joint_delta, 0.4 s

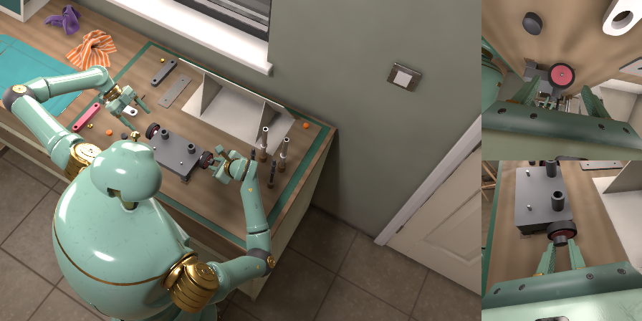R joints 51 10 -49 101 -144 93 105, 446 95 878, -4 72 -69, 95 25 21, 25. L joints 61 102 -76 104 161 -70 -78, 366 426 892, 19 -68 -71, 97 26 1, 80. Torso joints 259. Base. Camera -4 -502 2248, 34 35 -88, 72 -69 0

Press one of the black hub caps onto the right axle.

R490495497472503480481475 B500500500
